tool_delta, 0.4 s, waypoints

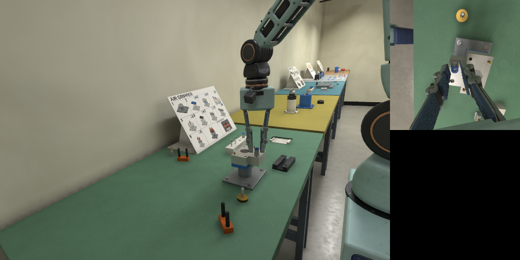R 176 260 624, 0 100 -1, -98 1 22, 22. Base. Camera 400, -2 30 95, 100 8 0

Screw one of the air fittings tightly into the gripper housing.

R500500500500499478478 B500500500
